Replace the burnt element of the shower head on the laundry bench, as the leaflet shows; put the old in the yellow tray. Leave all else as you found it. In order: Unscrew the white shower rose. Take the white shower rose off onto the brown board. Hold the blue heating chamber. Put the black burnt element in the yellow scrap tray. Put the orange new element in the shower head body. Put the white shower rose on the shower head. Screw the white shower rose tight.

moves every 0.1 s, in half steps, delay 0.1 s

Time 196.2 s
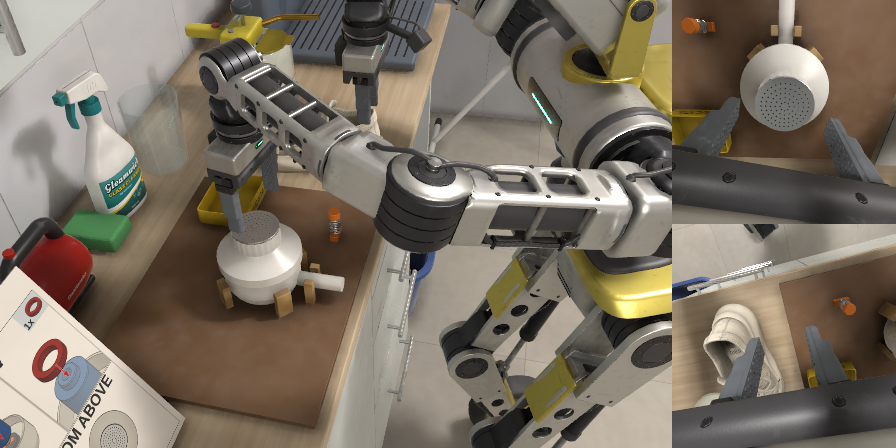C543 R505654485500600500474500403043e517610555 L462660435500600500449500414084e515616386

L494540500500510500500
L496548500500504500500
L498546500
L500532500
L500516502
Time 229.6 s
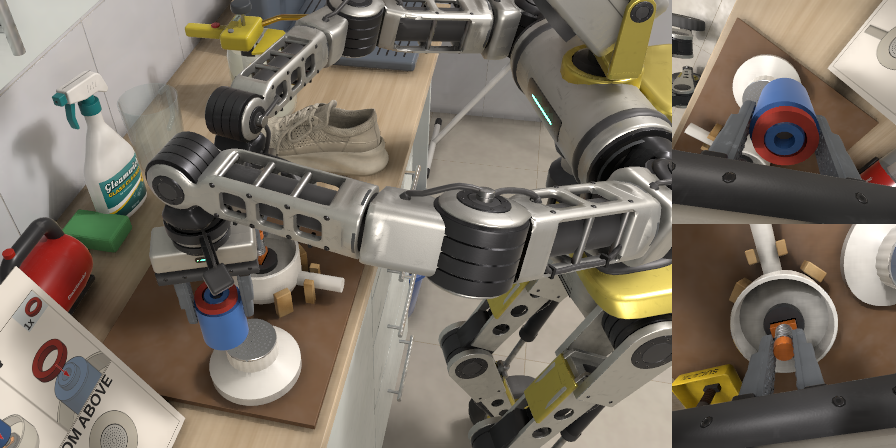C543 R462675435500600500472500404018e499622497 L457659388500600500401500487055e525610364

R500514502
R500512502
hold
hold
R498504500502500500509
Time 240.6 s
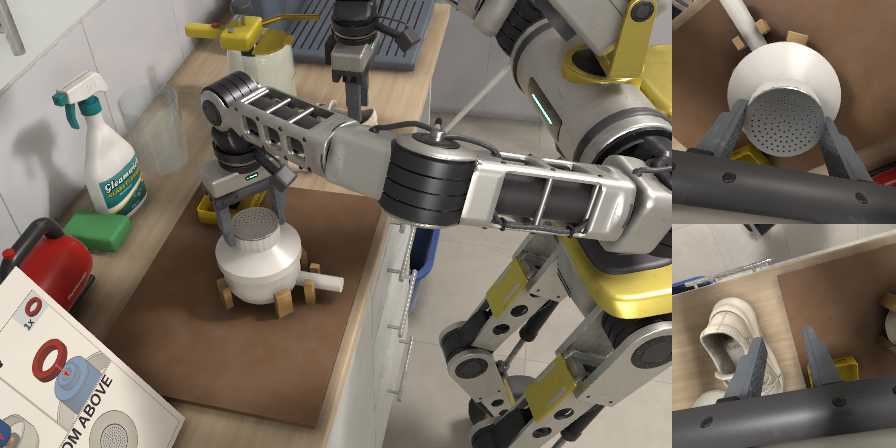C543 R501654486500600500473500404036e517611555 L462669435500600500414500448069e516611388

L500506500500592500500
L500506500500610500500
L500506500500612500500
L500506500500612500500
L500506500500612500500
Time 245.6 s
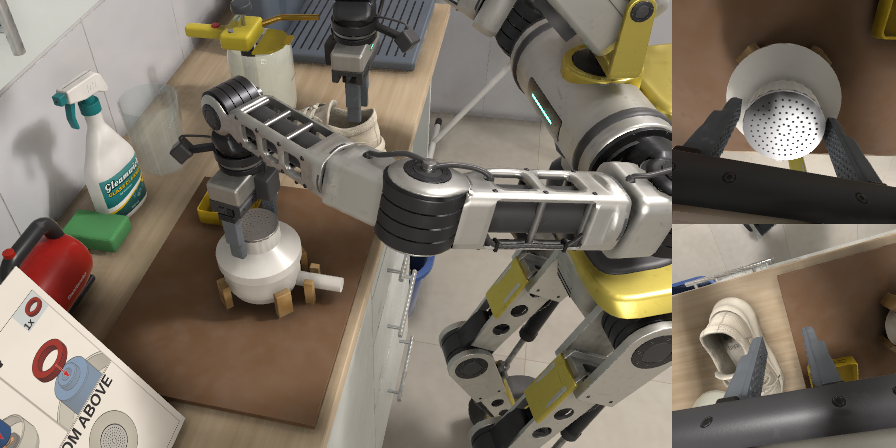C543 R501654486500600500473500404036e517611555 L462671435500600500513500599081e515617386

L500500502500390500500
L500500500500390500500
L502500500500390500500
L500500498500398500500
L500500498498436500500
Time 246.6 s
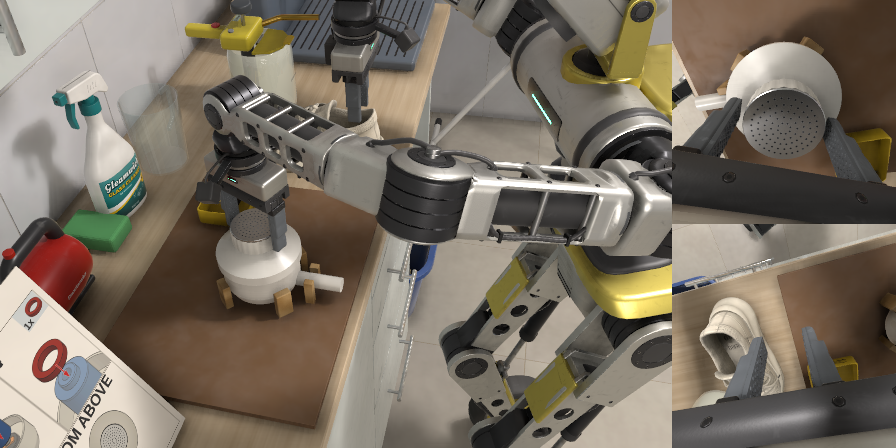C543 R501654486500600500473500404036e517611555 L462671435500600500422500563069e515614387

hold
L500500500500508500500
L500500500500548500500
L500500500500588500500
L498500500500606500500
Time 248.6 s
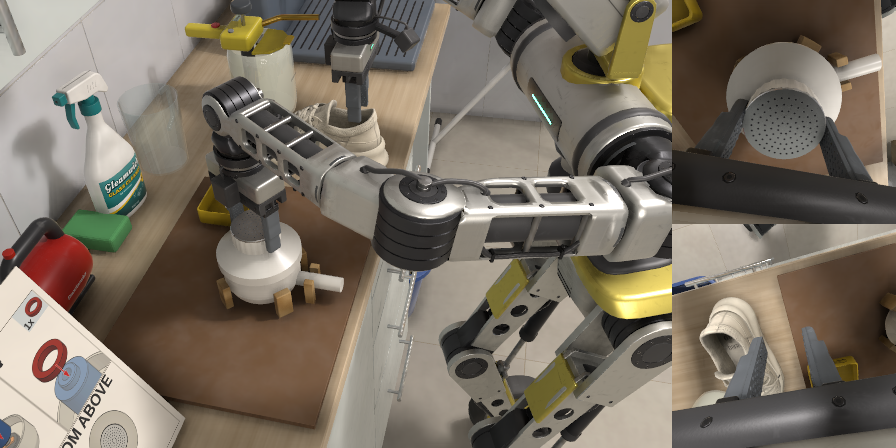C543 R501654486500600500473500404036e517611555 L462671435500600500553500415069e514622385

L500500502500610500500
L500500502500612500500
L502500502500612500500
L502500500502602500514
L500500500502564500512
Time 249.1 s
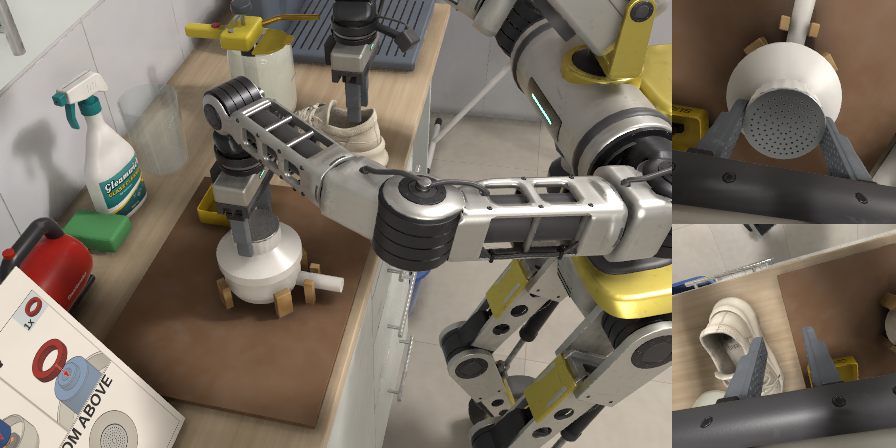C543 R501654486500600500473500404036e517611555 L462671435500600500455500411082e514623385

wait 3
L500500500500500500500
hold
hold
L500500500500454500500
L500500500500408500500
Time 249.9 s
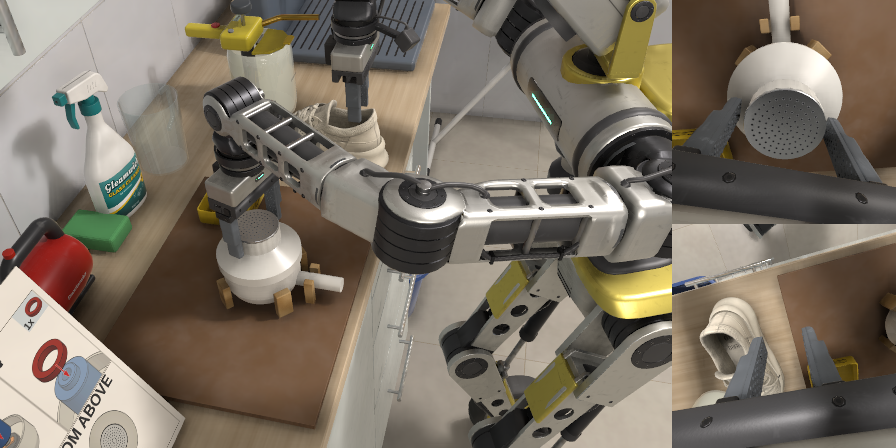C543 R501654486500600500473500404036e517611555 L462671435500600500450500413081e514623385

L500498500500390500500
L500500500500390500500
L500500500500390500500
L500500500500388500500
L500500500500388500500
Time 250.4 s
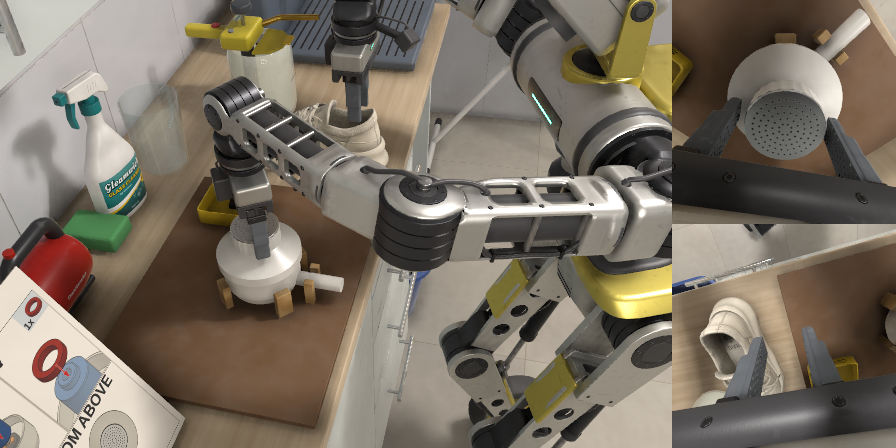C543 R501654486500600500473500404036e517611555 L462671435500600500548500412081e514622385

L500500500500390500500
L500500500500390500500
L500500500502390500500e502486500
L500500500502390500500
L500498500500390500500
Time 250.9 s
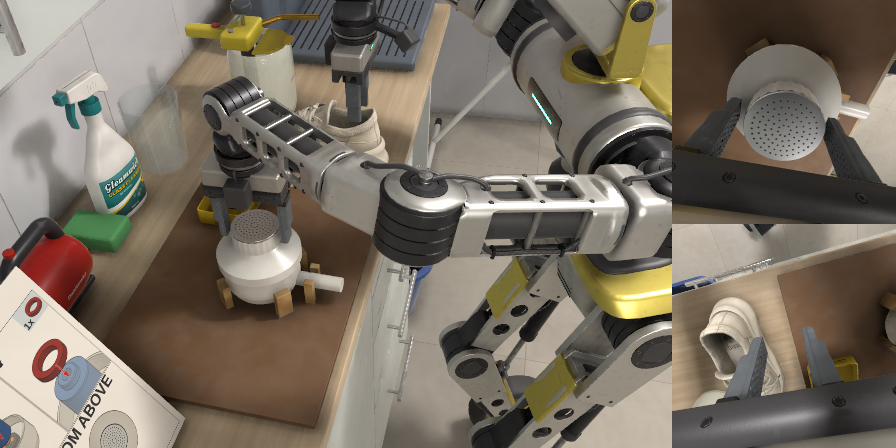C543 R501654486500600500473500404036e517611555 L462671435500600500600500498081e514619386

L500500500500390500500
L500500500500396500500
L500500498500436500500
L500500500500478500500
hold
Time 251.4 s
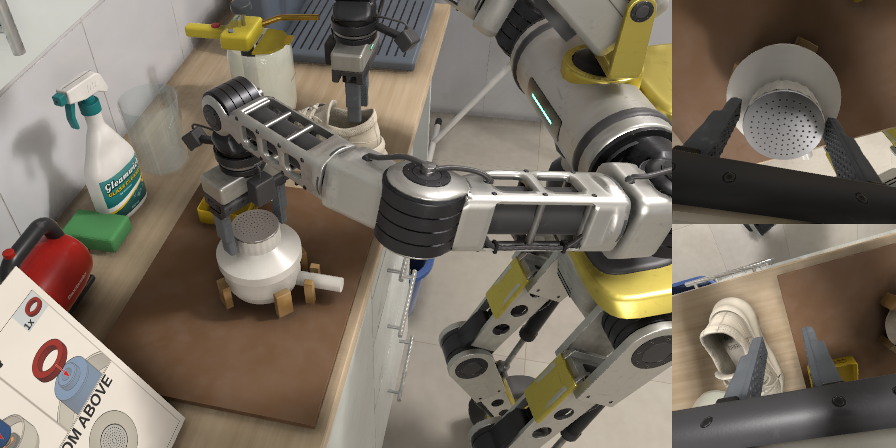C543 R501654486500600500473500404036e517611555 L462671435500600500571500571081e514618386

L500500500500500500474
hold
hold
hold
L500500500500508500500
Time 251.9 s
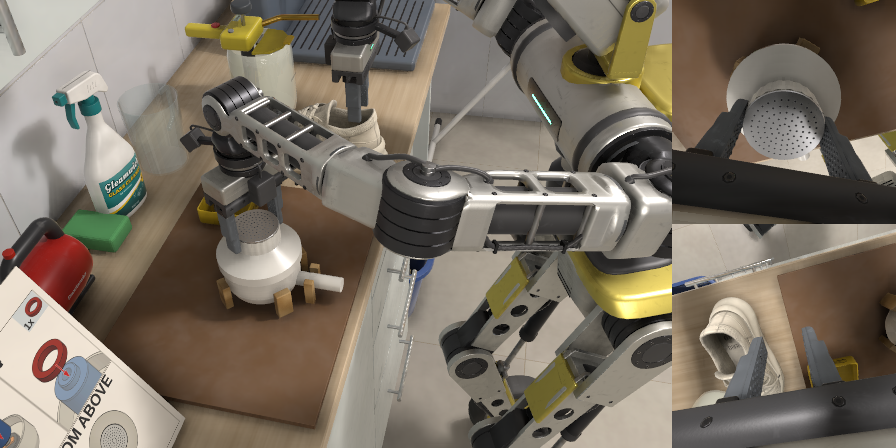C543 R501654486500600500473500404036e517611555 L462671435500600500570500571069e514618386

L500500500500544500500
L500500500500584500500
L500500500500602500500
L500500500500604500500
L500500500500606500500
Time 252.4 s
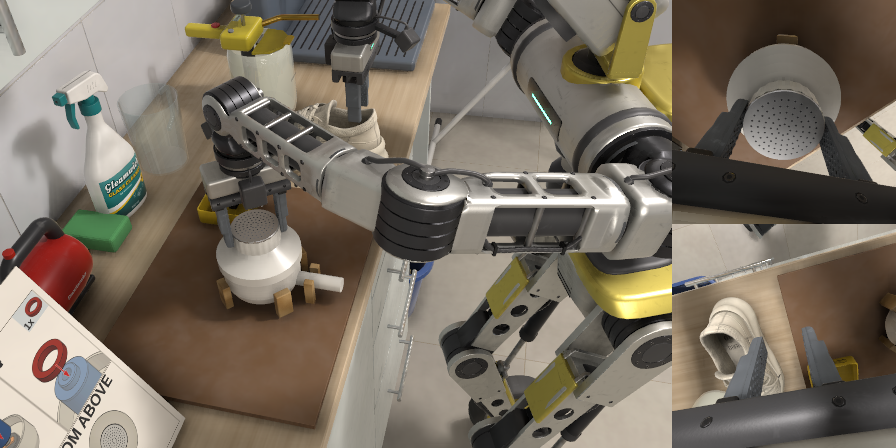C543 R501654486500600500473500404036e517611555 L462671435500600500600500507069e514620386

L500500500500606500500
L500500500500604500500
L500500500500604500500
L500500500500606500500
L500500500500606500500
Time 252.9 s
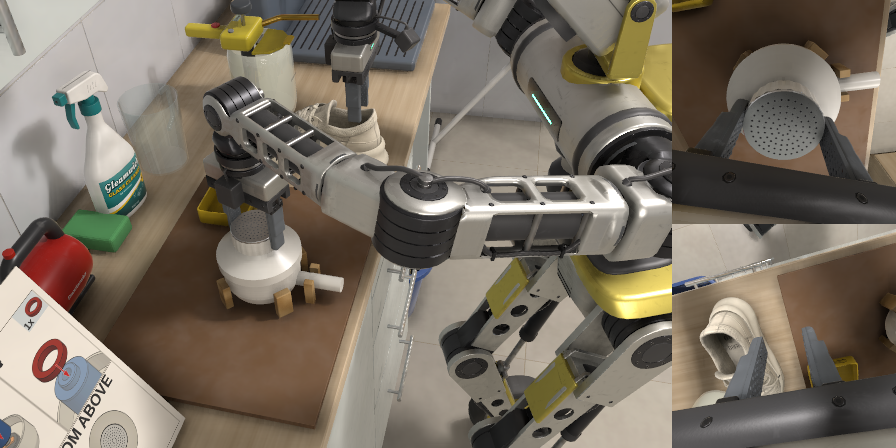C543 R501654486500600500473500404036e517611555 L462671435500600500560500420069e514622385

L498500500500604500500
L498500500500600500500
L498500502500578500500
L500500502500554500500
L500500502500544500500
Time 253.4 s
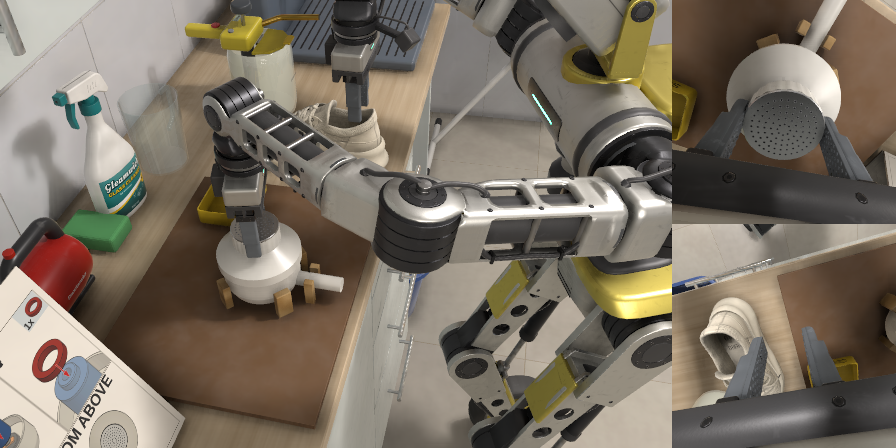C543 R501654486500600500473500404036e517611555 L462671435500600500490500400069e514623385

L498500502500540500500
L500500502500528500500
hold
hold
L502500500500508500526
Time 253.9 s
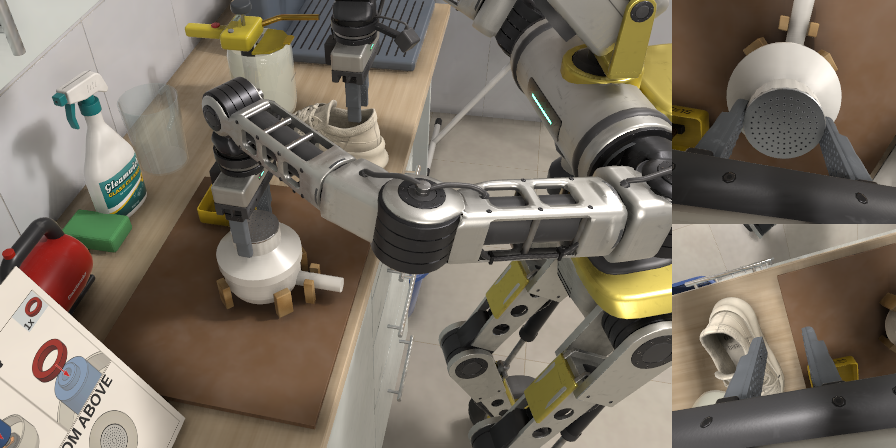C543 R501654486500600500473500404036e517611555 L461671435500600500471500404069e514623385

hold
L500500500
hold
L500494500
L500464498
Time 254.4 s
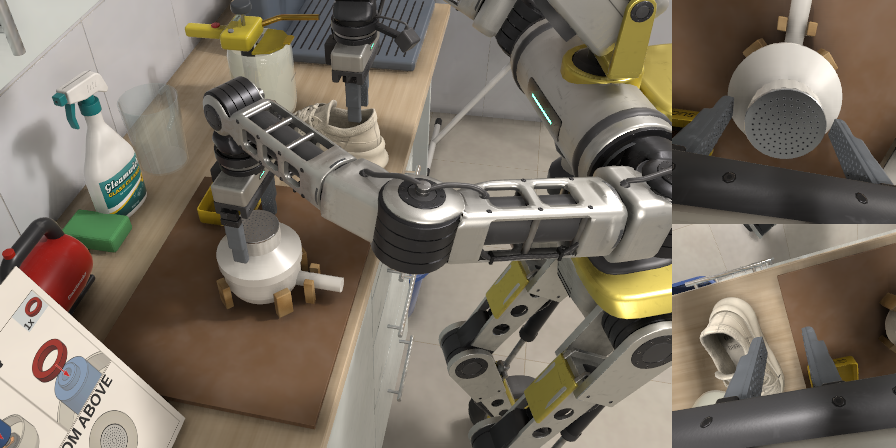C543 R501654486500600500473500404036e517611555 L462671435500600500468500405095e514623385

L502430496500498500500
L514424478500492500500
L526436456500484500500
L536456436500474500500
L545474424500466500500e533482418
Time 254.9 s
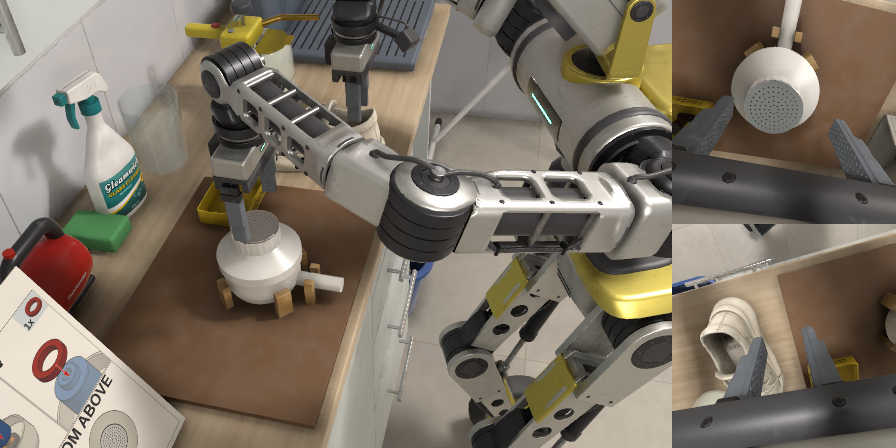C543 R501654486500600500473500404036e517611555 L467654426500600500479500402095e517615377

L549486418500462498500e543486412
L551490414500462498500e547496414
L551492412500462498500
L549490414500462500500
L543492424500466500500
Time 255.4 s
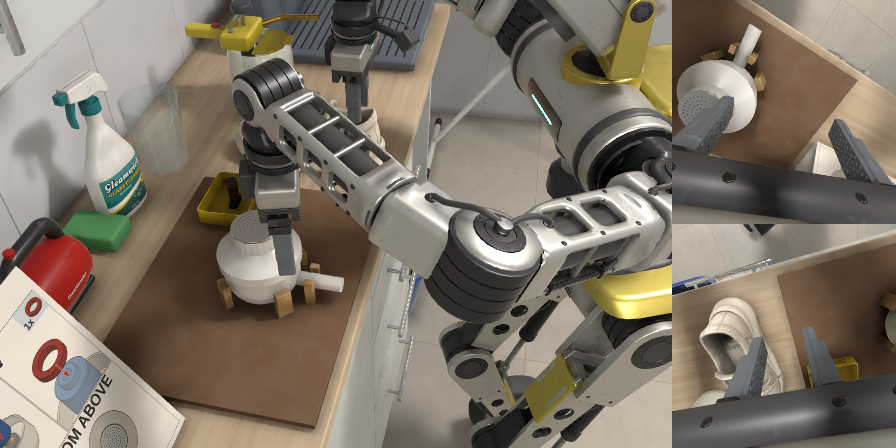C543 R501654486500600500473500404036e517611555 L479651405500600500511500401095e530614354

L534494440500474498500
L518496466500486498500
L506498490
hold
hold
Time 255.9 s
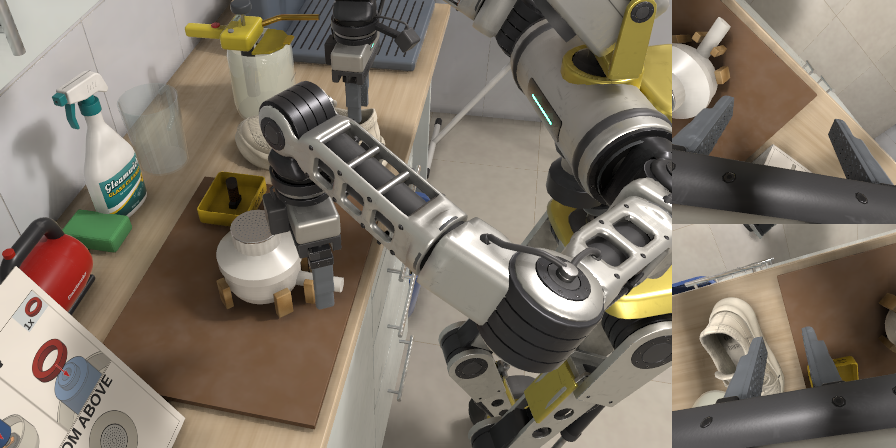C543 R501654486500600500473500404036e517611555 L485650395500600500527500404095e536614348

hold
hold
hold
hold
hold
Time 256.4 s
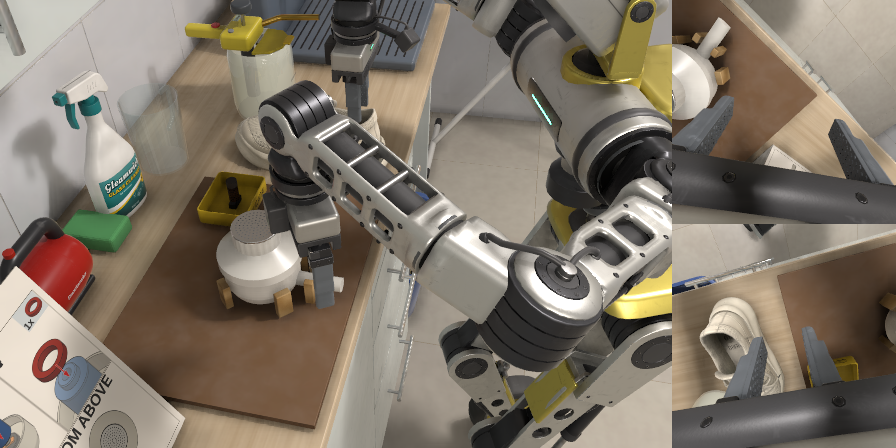C543 R501654486500600500473500404036e517611555 L485650395500600500527500404095e536614348

hold
hold
hold
hold
hold
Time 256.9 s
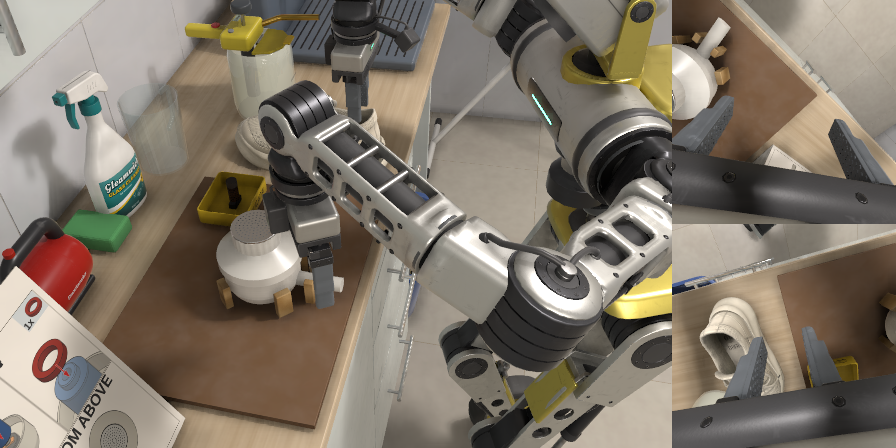C543 R501654486500600500473500404036e517611555 L485650395500600500527500404095e536614348

done
